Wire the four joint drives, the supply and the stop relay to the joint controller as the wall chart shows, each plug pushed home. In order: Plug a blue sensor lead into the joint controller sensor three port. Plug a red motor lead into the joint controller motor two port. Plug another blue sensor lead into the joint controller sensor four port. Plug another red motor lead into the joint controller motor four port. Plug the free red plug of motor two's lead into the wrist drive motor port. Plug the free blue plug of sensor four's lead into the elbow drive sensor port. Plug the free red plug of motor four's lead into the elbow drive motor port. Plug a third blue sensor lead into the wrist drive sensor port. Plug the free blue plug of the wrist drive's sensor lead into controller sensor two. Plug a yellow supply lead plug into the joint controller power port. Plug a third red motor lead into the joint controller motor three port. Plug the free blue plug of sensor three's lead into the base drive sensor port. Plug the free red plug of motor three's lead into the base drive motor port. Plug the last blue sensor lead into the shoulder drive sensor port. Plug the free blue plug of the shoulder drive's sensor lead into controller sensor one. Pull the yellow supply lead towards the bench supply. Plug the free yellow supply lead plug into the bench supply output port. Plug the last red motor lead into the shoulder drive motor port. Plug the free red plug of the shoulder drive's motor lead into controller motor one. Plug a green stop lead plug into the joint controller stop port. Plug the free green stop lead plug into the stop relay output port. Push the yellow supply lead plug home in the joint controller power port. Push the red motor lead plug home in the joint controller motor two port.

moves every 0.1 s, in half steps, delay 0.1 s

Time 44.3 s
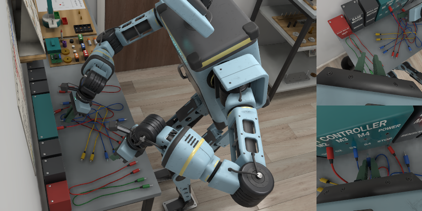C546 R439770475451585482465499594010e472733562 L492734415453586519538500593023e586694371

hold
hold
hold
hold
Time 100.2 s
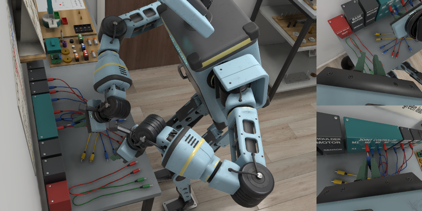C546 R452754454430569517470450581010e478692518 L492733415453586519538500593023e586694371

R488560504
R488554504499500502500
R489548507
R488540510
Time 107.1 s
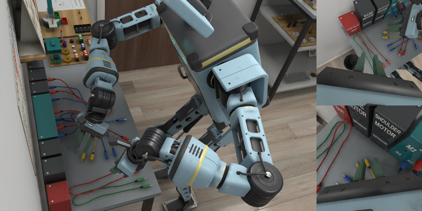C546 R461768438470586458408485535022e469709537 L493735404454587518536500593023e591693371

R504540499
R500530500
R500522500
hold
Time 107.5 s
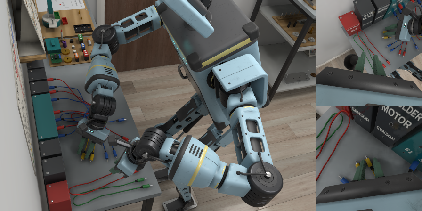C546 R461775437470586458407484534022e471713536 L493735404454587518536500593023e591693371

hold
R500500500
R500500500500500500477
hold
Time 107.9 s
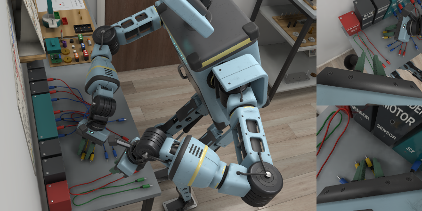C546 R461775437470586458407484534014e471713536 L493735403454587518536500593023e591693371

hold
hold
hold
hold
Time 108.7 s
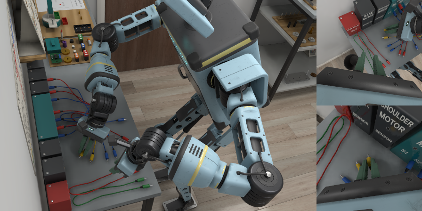C546 R461768437469586459408484536010e469708536 L493735403454587518536499593023e591693371

R497422508500508500500e487460506
R492424521499514497500e485462518
R477444558498528495500e476472542
R461468594496542492500e470486570
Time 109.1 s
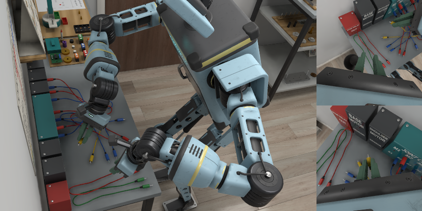C546 R459752444466586462413486547010e465700541 L493735403454587518536500593023e591693371

R454486615495550490500e471496585
R452492621495554492500
R452498621495554492500
R451504616493552491500
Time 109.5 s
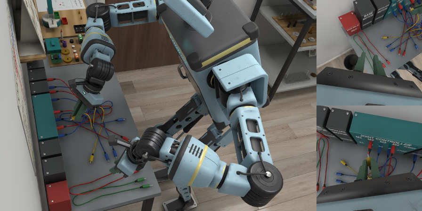C546 R448749469458587473437494578010e460701561 L493735403454587518536500593023e591693371

R447516600494548494500e496512575
R443530579495542496500e501512556
R453536540496528499500e503516527
R466536511498516499500
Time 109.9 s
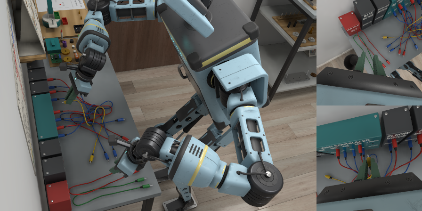C546 R437755486454587482463500593010e460704573 L493735404454587518536500593023e591693371

R484522498
hold
R500500500
hold
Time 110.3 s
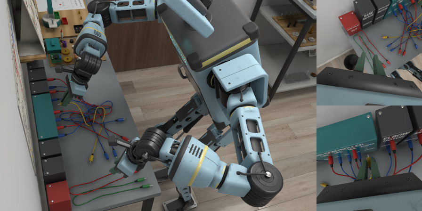C546 R435757486454587483466500594010e460705573 L493735404454587518536500593023e591693371

hold
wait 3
R491500501
R482500504500498500500
R478498501
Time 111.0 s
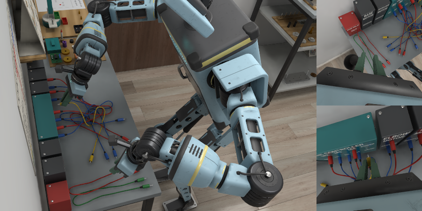C546 R434758486454587483465500594010e460705573 L493735403454587518536500593023e591693371

R480498497
R482500496
R487500495
R489500496
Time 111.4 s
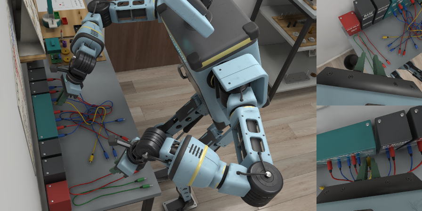C546 R429757485454587483465500594010e460705572 L493735403454587518536500593023e591693371

R487500495499498502500
R485498495
R481498493499500504500
R479498492
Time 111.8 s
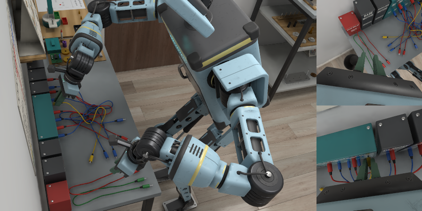C546 R428757485455588483464500593010e460705571 L493735404454587518536500593023e591693371

R477498494
R483498494
hold
hold
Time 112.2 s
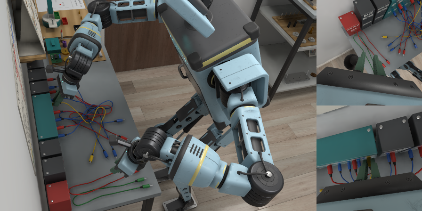C546 R427757484455588483464500593010e460705571 L493735404454587518536500593023e591693371

R494498498
R504500501499500504500
R506498502
hold
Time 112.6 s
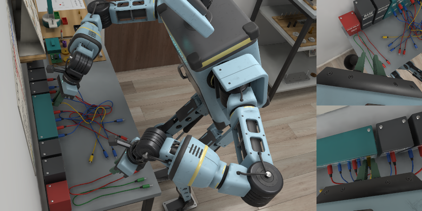C546 R427758484453587483464500593010e460705571 L493735403454587518536499593023e591693371

hold
hold
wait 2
R502498501501500498512
hold
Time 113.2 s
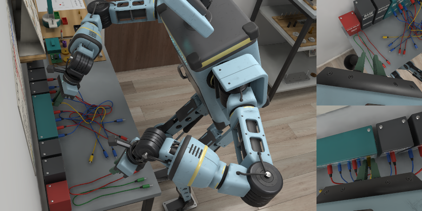C546 R427758484454587483464500593014e460706571 L493735403454587518536500593023e591693371

R500498500
hold
hold
hold
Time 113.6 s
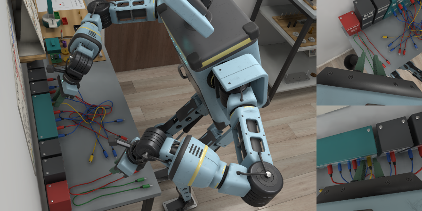C546 R427757484454587483464500593022e460705571 L493735403454587518536500593023e591693371

hold
R509484503e497486508
R523466506500496500500e495478513
R548456503500482500500e496476524
R570458494500460500500
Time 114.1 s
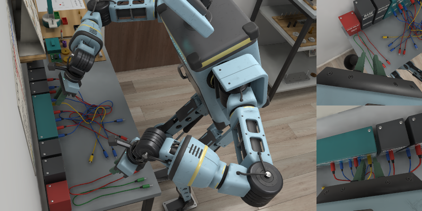C546 R431752485454587481461500592022e459702574 L493735403454587518536499593023e591693371

R592476476500430500500
R608498461500406500500
R614510456500398500500e502500513
R614514454500394500500e500498500
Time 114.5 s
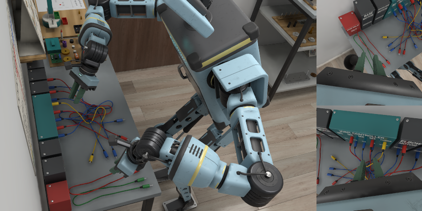C546 R452749480472587459417499556022e459701579 L493735404454587518536500593023e591693371

R612514456500394500500e499504485
R611516457498396499500e500508466
R609516457498398499500
R609518459500400500500
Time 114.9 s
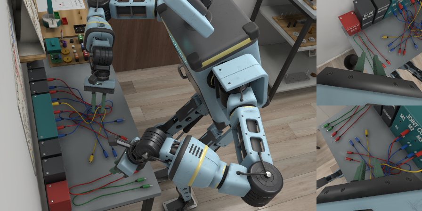C546 R477752470509587451402499480022e459702572 L493735404454587518536500593023e591693371

R593532466500404500500
R572544473500406500500
R547550483500420500500
R522548493500442500500
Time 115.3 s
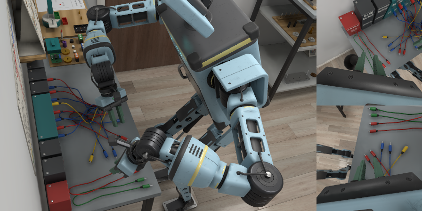C546 R495759463539587470439500420022e463709555 L493735403454587518536500593023e591693371

R506536500500464500500
R502516501
R500504500
hold
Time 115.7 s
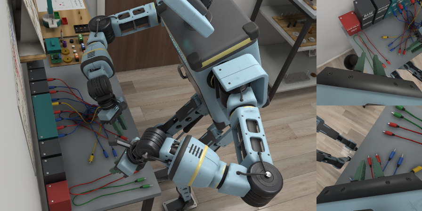C546 R497765463546587479459500409022e464712551 L493735404454587518536500593023e591693371

R498500499500500500500
hold
R500500500
hold
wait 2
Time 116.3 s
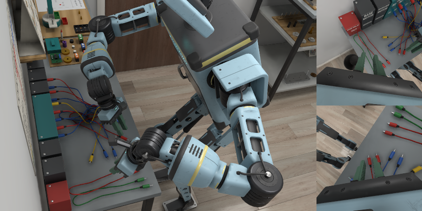C546 R497765463546587479459500409022e464712551 L493735403454587518536500593023e591693371

hold
R504516501e500502500
R508530503500498500500
R506536502
R502538501
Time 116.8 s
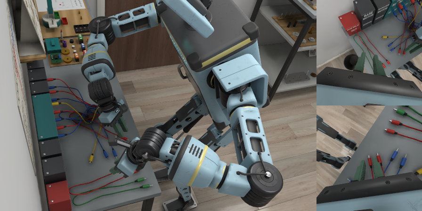C546 R498771463546587480460500409022e465714551 L493735403454587518536500593023e591693371

R502532501
R500522500
hold
R500502500
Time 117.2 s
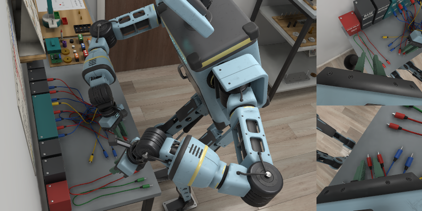C546 R498776464546587480460500409022e466717551 L493735403454587518536500593023e591693371

R500500500499500502478
R500500500
R500500500500500500500
hold
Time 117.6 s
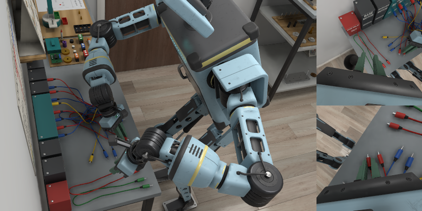C546 R498776464545587480460500409011e466717551 L493735403454587518536500593023e591693371

hold
hold
R500480500500512500500
R498460499500524500500
R494442500500538500500e481464529
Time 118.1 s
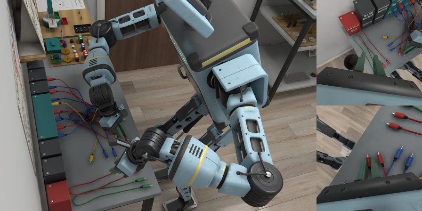C546 R498773463544587477454500411010e465715553 L493735403454587518536499593023e591693371

R489432500501552498500e479456535
R467434503501568498500
R443444505501582498500
R428454506500588500500
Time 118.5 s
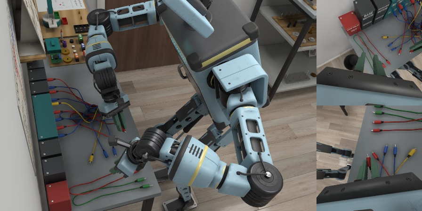C546 R493759464529587460420500440010e460706563 L493735403454587518536499593023e591693371

R423462506500588500500
R419472507503590499500
R419478507503590499500e497480503
R419484507501592498500e499484491
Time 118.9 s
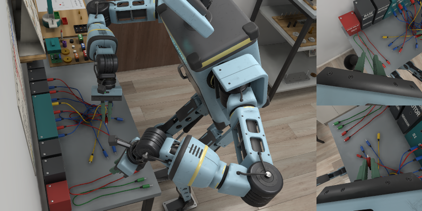C546 R475752465498587451400500504010e459701567 L493735404454587518536500593023e591693371

R418490509500592500500
R420498509502590501500
R421504507503588499500
R421520501501582498500e508508450
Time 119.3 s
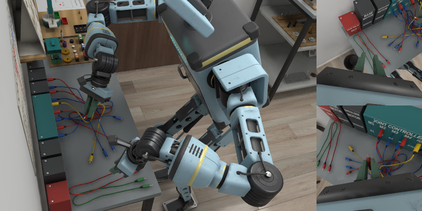C546 R457750467468588464426500567010e460702561 L493735404454587518536500593023e591693371

R427536497500570500500
R446540495502548501500
R468534495500526500500
R484520496
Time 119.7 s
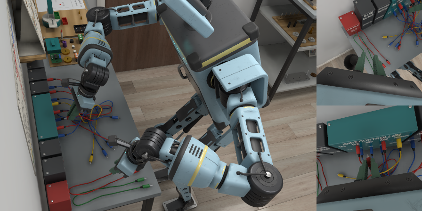C546 R443757466456588483463500593010e462705552 L493735403454587518536500593023e591693371

R496506499500502500500
hold
hold
hold
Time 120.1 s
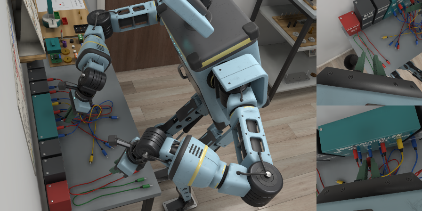C546 R442758466455588483465500594010e462706552 L493735404454587518536500593023e591693371

hold
hold
hold
hold
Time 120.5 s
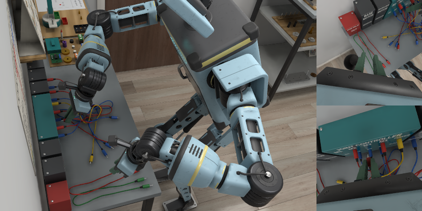C546 R442758466455588483465500594010e462706552 L493735403454587518536500593023e591693371

hold
hold
hold
hold
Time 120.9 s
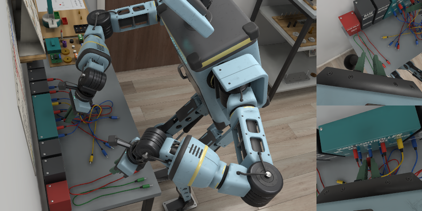C546 R442758466455588483465500594010e462706552 L493735403454587518536500593023e591693371

hold
R491500501499500502500
R482498502
R480498501
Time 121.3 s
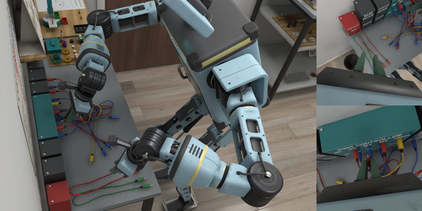C546 R441758466454587483465500594010e462706552 L493735403454587518536500593023e591693371

R481498499
R484500496
R487500495
R487500495
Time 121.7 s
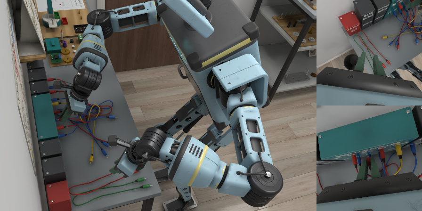C546 R437758465454587483465500594010e462705552 L493735403454587518536500593023e591693371

R487498495499500502500
R485500495
R483500494
R479498492
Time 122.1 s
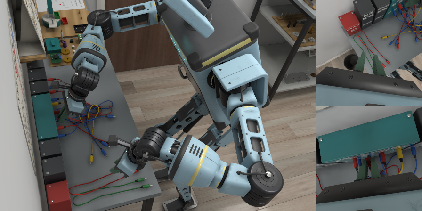C546 R436758465455588484465500594010e463705551 L493735404454587518536500593023e591693371

R477498492499500504500
R481498493
hold
hold
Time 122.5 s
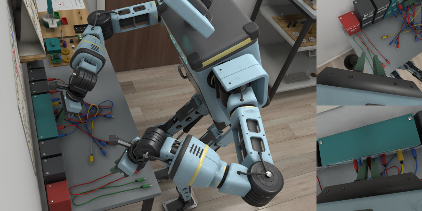C546 R435758464455588484465499594010e463705550 L493735404454587518536500593023e591693371

hold
hold
hold
hold
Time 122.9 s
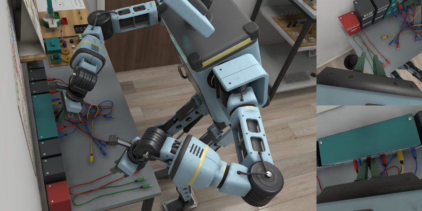C546 R435758464455588484465499594010e463705550 L493735404454587518536500593023e591693371

hold
hold
hold
R494500498e498494506
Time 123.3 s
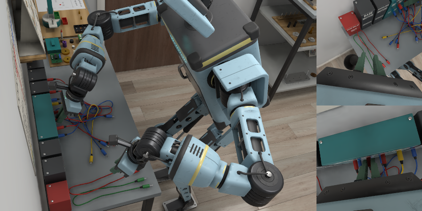C546 R435758464455588484465499594010e463705550 L493735404454587518536500593023e591693371

R504500501497500503500
R506500502
hold
hold
